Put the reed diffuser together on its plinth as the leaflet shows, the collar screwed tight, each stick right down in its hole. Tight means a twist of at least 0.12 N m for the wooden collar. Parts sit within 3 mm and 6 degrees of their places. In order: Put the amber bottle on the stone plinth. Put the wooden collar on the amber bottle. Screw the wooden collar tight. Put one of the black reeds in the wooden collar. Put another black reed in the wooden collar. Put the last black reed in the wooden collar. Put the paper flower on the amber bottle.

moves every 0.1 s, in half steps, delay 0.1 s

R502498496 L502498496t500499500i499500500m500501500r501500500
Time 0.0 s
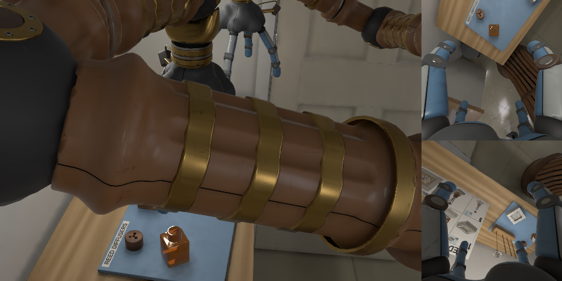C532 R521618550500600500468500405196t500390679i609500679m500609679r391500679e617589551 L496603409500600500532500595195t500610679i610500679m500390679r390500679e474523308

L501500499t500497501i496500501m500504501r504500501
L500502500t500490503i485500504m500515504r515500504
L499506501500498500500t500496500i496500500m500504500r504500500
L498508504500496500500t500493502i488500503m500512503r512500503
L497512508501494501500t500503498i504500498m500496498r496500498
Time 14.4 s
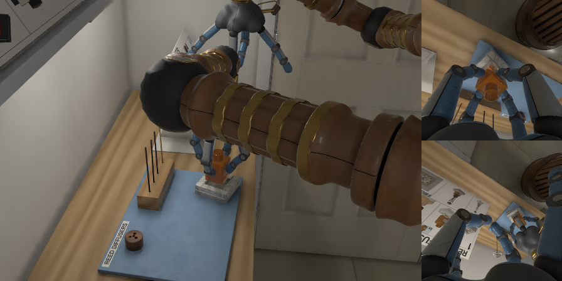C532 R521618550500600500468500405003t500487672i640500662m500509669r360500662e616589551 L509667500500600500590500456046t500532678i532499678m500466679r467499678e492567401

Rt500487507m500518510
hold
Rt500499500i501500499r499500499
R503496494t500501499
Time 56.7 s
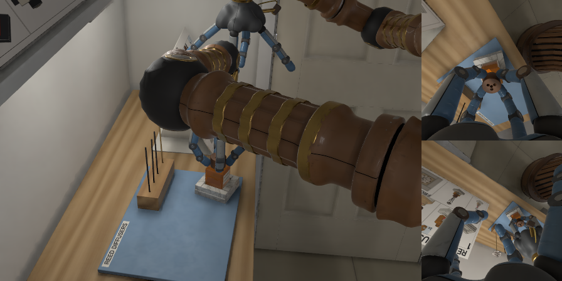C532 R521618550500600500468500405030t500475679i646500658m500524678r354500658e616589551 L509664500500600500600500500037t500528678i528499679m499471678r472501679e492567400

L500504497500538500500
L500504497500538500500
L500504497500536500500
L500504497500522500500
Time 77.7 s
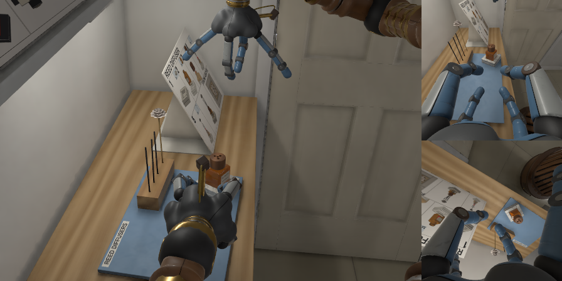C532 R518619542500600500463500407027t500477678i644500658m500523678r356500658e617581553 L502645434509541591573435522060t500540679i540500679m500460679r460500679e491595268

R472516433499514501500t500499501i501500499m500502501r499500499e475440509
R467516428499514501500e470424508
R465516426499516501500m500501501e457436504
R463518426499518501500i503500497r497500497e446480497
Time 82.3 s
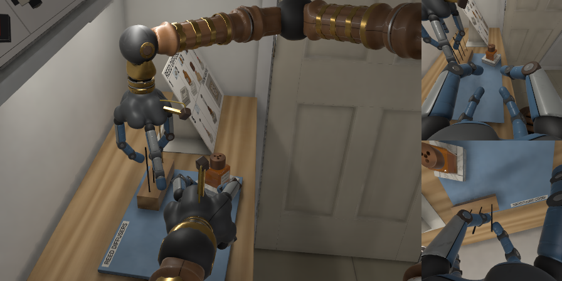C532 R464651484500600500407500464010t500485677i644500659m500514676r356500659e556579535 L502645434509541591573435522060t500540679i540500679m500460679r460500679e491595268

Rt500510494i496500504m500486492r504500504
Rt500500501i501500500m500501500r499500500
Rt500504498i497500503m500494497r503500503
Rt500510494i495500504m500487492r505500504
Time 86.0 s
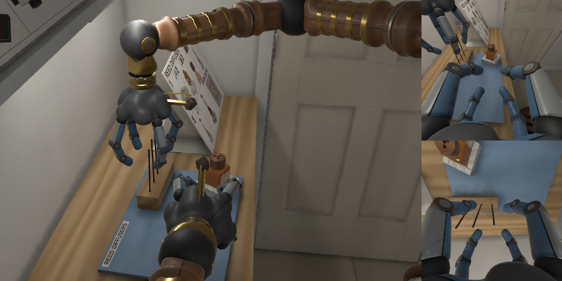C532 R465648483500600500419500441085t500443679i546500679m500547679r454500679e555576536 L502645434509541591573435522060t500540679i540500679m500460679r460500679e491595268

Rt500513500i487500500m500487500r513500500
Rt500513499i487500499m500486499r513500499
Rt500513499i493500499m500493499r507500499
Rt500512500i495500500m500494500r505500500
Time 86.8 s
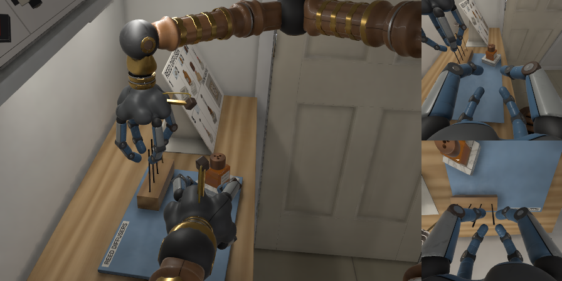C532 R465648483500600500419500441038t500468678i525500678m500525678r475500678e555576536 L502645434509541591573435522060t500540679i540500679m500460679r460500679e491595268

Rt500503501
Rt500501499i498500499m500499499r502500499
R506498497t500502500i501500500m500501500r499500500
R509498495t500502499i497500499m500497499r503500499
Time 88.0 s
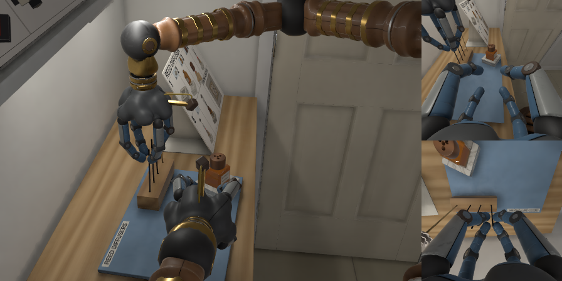C532 R466648483500600500419500441015t500482679i516500679m500516679r484500679e556576536 L502645434509541591573435522060t500540679i540500679m500460679r460500679e491595268

Rt500505500i494500500m500494500r506500500
Rt500505500i494500499m500494499r507500499
Rt500506500i493500499m500493499r507500499
Rt500506499
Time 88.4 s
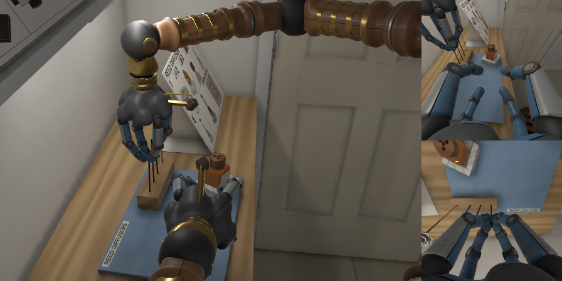C532 R466648483500600500419500441006t500487680i512500680m500512680r488500680e556576536 L502645434509541591573435522060t500540679i540500679m500460679r460500679e491595268

Rt500502498i495500497m500495497r505501497
Rt500503497i493500495m500493495r508500495
hold
Rm500495497r507500496
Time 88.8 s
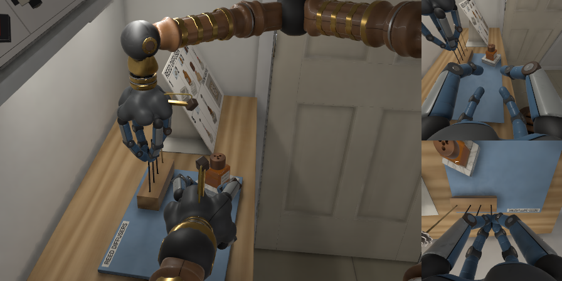C532 R466648483500600500419500441000t500489679i510499680m500509679r491499680e556576536 L502645434509541591573435522060t500540679i540500679m500460679r460500679e491595268

hold
R503494500
R503490500
R501484499e497488500
R501480499
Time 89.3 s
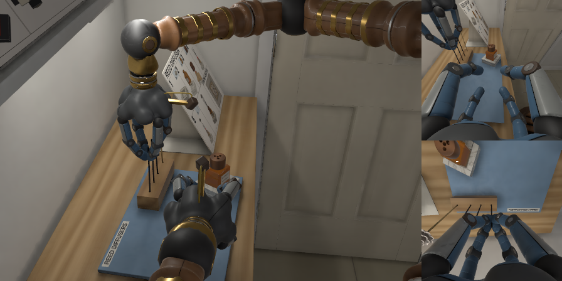C532 R466647483500600500419500441000t500490679i510499679m500509679r491499680e556576536 L502645434509541591573435522060t500540679i540500679m500460679r460500679e491595268

R500476500
R500476500
R503476500
R503478500
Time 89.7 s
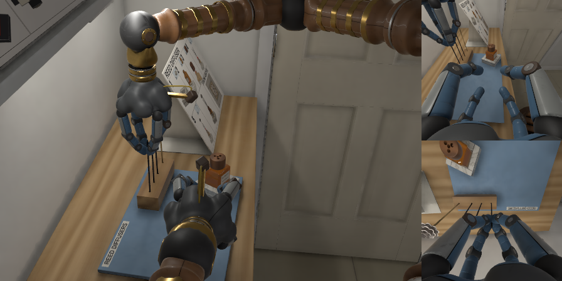C532 R465643483500600500419500441000t500490679i510499679m500509679r491499680e555573536 L502645434509541591573435522060t500540679i540500679m500460679r460500679e491595268

R501478499
R501478499
R501482499
R501486499
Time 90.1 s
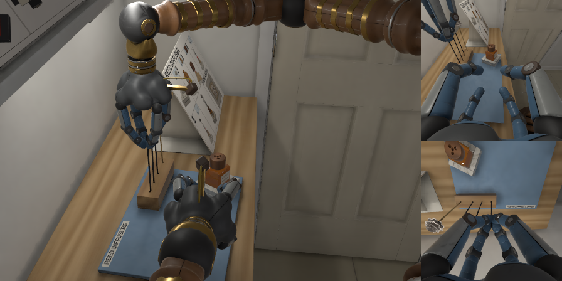C532 R465638483500600500419500441000t500490679i510499679m500509679r491499680e555571536 L502645434509541591573435522060t500540679i540500679m500460679r460500679e491595268

hold
hold
hold
R507498502
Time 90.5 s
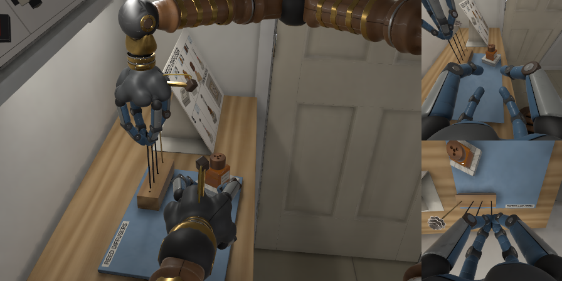C532 R465636483500600500419500441000t500490679i510499679m500509679r491499680e555570536 L502645434509541591573435522060t500540679i540500679m500460679r460500679e491595268

R514496504
R525494504500500497500e508494506
R534492505e515492511
R541488506500500497500e519496512
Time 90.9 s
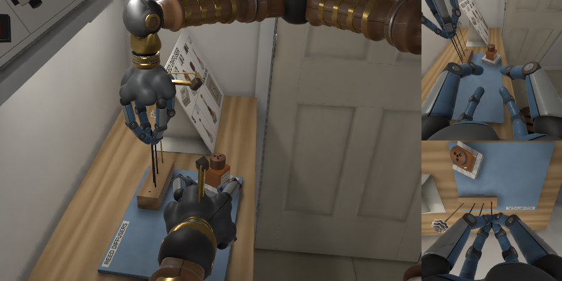C532 R469636483501600500419501441000t500490679i510499679m500509679r491499680e557569537 L502645434509541591573435522060t500540679i540500679m500460679r460500679e491595268

R546486509500500494500e519492512
R546484509500500494500
R548482511502500493500
R545478511502500493500
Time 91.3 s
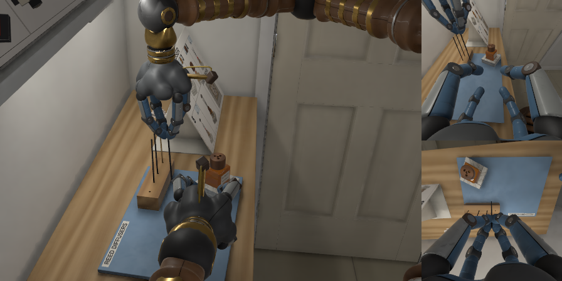C532 R479633486504600501419504441000t500490679i510499679m500509679r491499680e563567541 L502645434509541591573435522060t500540679i540500679m500460679r460500679e491595268

R541476509500500492500
R538476509500500492500
R533476510502500493500e512478508
R531476513502500493500e512464508
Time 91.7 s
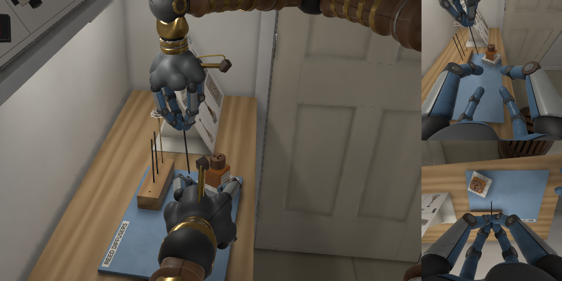C532 R487628488509600502420509441000t500490679i510499679m500509679r491499680e567565544 L502645434509541591573435522060t500540679i540500679m500460679r460500679e491595268

R528476513500500492500e510448505 Le496494504
R526478514500500492500e510460505
R523478514502500493500m501496498r507499496e508476503
R523482514500500494500e508486503
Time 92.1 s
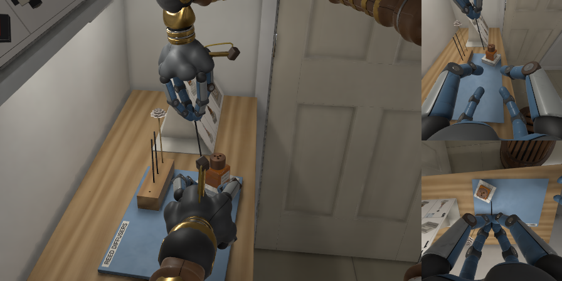C532 R493623491514599503420513441000t500490679i510499679m500509679r491499680e571556546 L502645434509541591573435522060t500540679i540500679m500460679r460500679e491595268

R523484514500500494500e506470500
R523488514502500493500e504458499
R522494512502500493500e504468499
R517494509 L501498499
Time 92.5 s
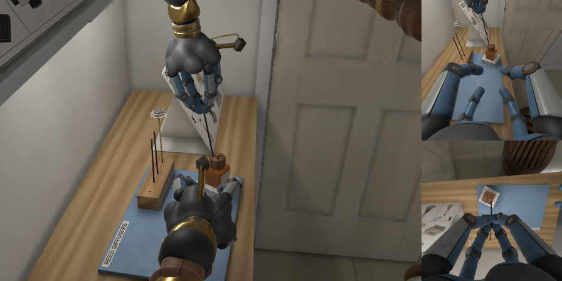C532 R498620495519598504421517441000t500490679i510499680m500510679r491499680e574549546 L502645434509541591573435522060t500540679i540500679m500460679r460500679e491595268

R511496506500500497500
R508498503
R507500502500502497500
hold
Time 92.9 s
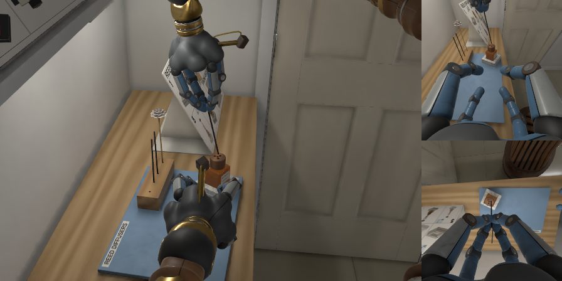C532 R500620496521598504421519441000t500490679i510499680m500510679r491499680e576547547 L502645434509541591573435522060t500540679i540500679m500460679r460500679e491595268

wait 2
R501500499
R501502499501498501500
R503504497501498504500
R506504497
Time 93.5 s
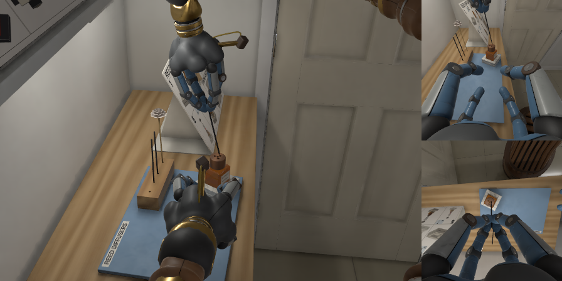C532 R500620496521598504421519442000t500490679i510499680m500510679r491499680e575547547 L502645434509541591573435522060t500540679i540500679m500460679r460500679e491595268

R504506499500500503500
R503506497501500504500
R503506497
hold
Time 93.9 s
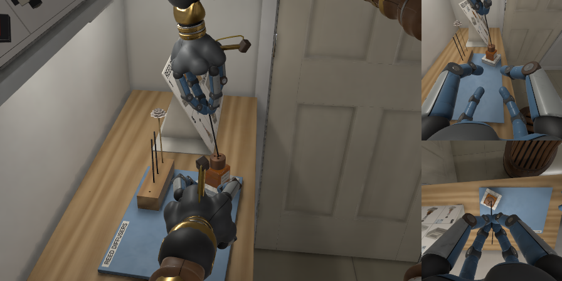C532 R501622496519598504421518441000t500490679i510499680m500510679r491499680e577548548 L502645434509541591573435522060t500540679i540500679m500460679r460500679e491595268

R501500499i493499496m499496498
hold
hold
R503502497499500501500
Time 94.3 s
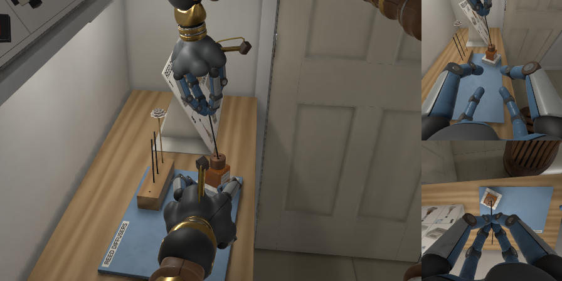C532 R501623496518598505421517442000t500490679i510499679m500510680r491499680e577548548 L502645434509541591573435522060t500540679i540500679m500460679r460500679e491595268

R504504499500500503500
R506504500
R504502499
R503506497
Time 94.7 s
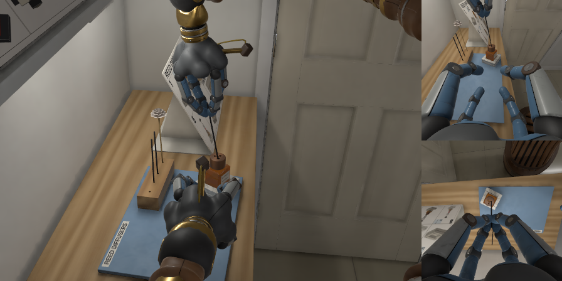C532 R501624496517598504421516442000t500490679i510499679m500510680r491499680e578549548 L502645434509541591573435522060t500540679i540500679m500460679r460500679e491595268

R503510497
R504512499
R506514500
R506514500e496502498
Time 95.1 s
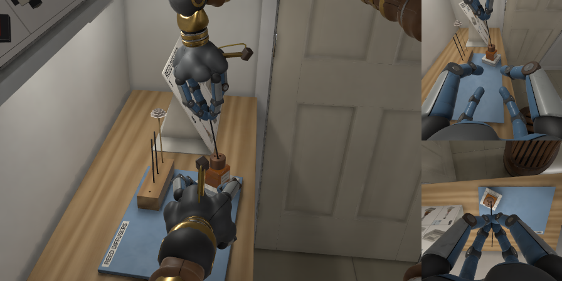C532 R502626496517598505421516442000t500490679i510499679m500510680r491499680e578551548 L502645434509541591573435522060t500540679i540500679m500460679r460500679e491595268

R506514500
R504512499
R504512499
R504508499
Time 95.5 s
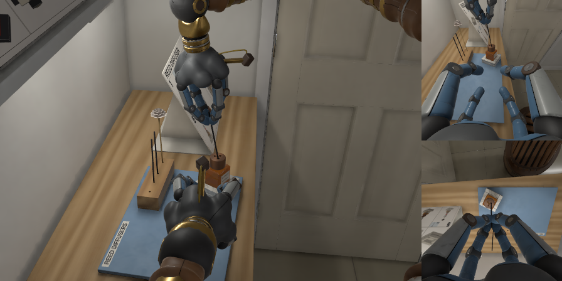C532 R502630496517598504421516441000t500490679i510499679m500510680r491499680e579551549 L502645434509541591573435522060t500540679i540500679m500460679r460500679e491595268

R503504500
hold
hold
Ri494499497m501496498r507500496
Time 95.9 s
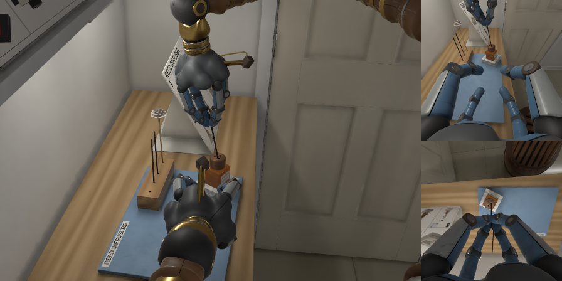C532 R502631497517598504421516441000t500490679i510499679m500510680r491499680e579552549 L502645434509541591573435522060t500540679i540500679m500460679r460500679e491595268

hold
R503500497
hold
R503502497
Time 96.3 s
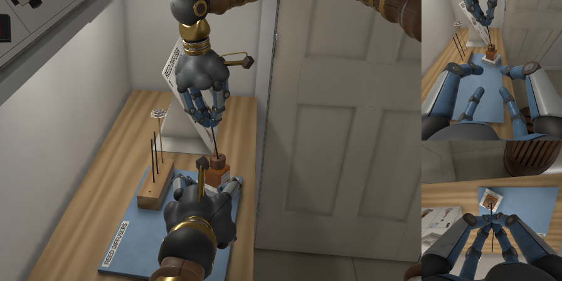C532 R503631497517598504421516441000t500490679i510499680m500510680r491499680e579553549 L502645434509541591573435522060t500540679i540500679m500460679r460500679e491595268

R504506499
R504510499
R506512500
R506514500
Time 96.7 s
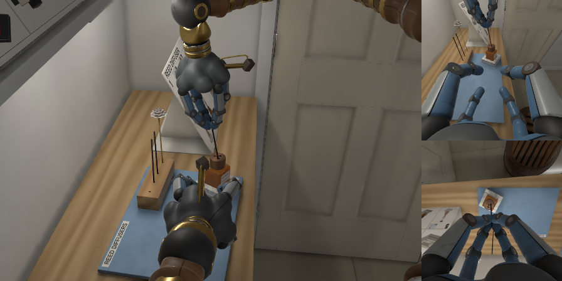C532 R503633497517598504421516441000t500490679i510499680m500510680r491499680e579554549 L502645434509541591573435522060t500540679i540500679m500460679r460500679e491595268

R506516500
R506518500
R506520500
R504518499
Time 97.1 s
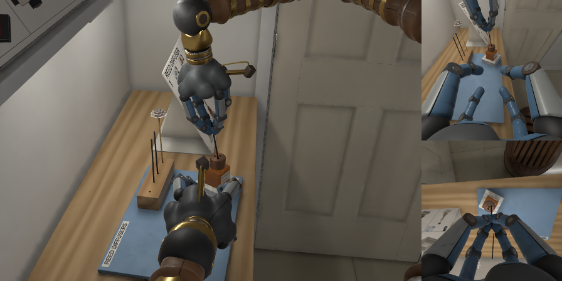C532 R504637497517598504421516441000t500490679i510499680m500510680r491499680e580556549 L502645434509541591573435522060t500540679i540500679m500460679r460500679e491595268

R506518500
R506516500
R507516499
R507516499e496504498
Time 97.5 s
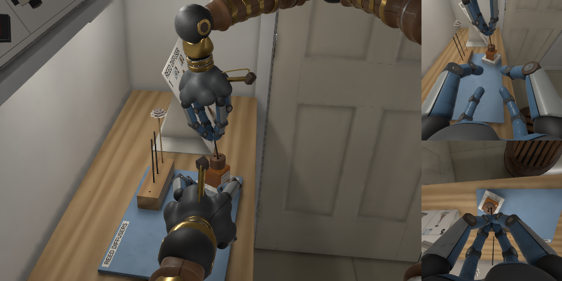C532 R505641497517598504421516442000t500490679i510499680m500510680r491499680e580559549 L502645434509541591573435522060t500540679i540500679m500460679r460500679e491595268

R504516499
R504512499
R503506500i493500496m500496498
R501502499
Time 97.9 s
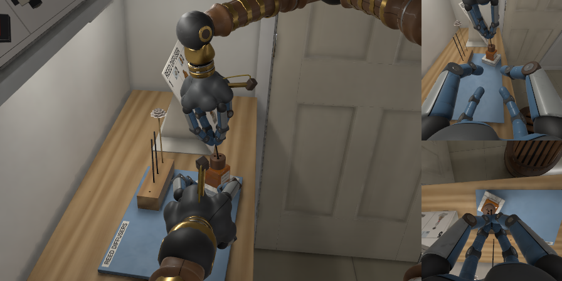C532 R505644497517598504421516442000t500490679i510499680m500510679r491499679e581560549 L502645434509541591573435522060t500540679i540500679m500460679r460500679e491595268

hold
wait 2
R503504500
R504506499
R504506499
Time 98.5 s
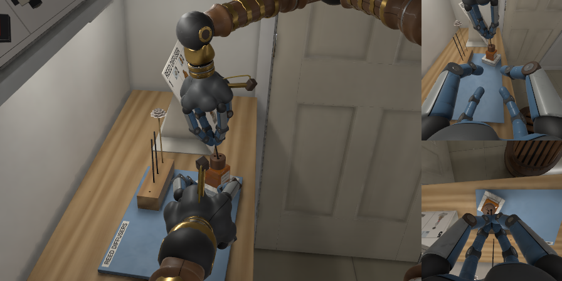C532 R505645497517598505421516441000t500490678i510499679m500510679r491499679e581560549 L502645434509541591573435522060t500540679i540500679m500460679r460500679e491595268

R504508499
hold
hold
hold
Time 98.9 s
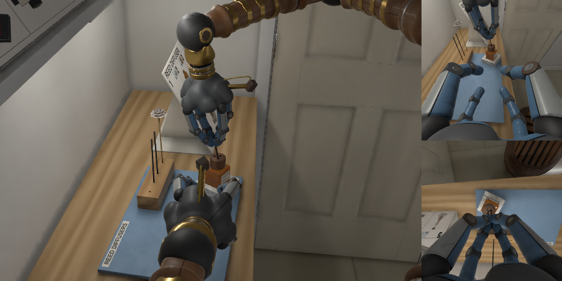C532 R505645497517598505421516442000t500490678i510499679m500510680r491499679e581561549 L502645434509541591573435522060t500540679i540500679m500460679r460500679e491595268

R504502499
R503500497
R501498499
R501496499
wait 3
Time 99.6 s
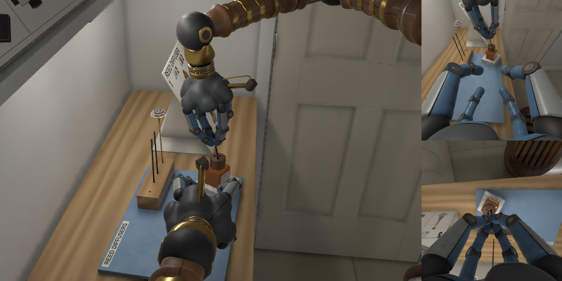C532 R505645497517598504421516442000t500490678i510499679m500510680r491499679e581560549 L502645434509541591573435522060t500540679i540500679m500460679r460500679e491595268

R503500497i495500498m500497499r504499498
Rt500501499i498500499m500499499r501500499
Rt500499500i500500499m500501500r499500500
R501498499t500499500i501500500r499500500
